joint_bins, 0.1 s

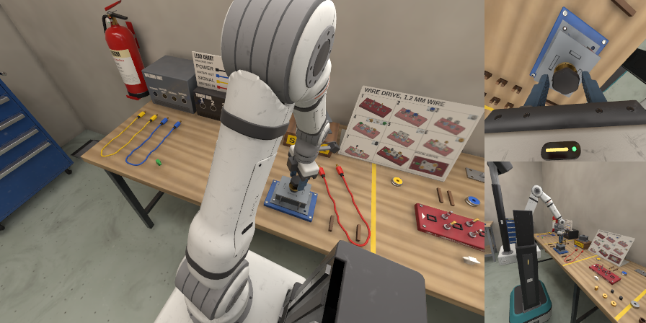R joints 100 18 127 0 35 39, -13 -400 129, 0 -1 -100, -65 76 0, 52. Torso joints 490. Base. Head -64 48. Camera -42 79 720, 30 -60 -75, -90 -44 0

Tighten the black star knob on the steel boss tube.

127 128 128 126 128 89 119 128 128 128 128 128 128
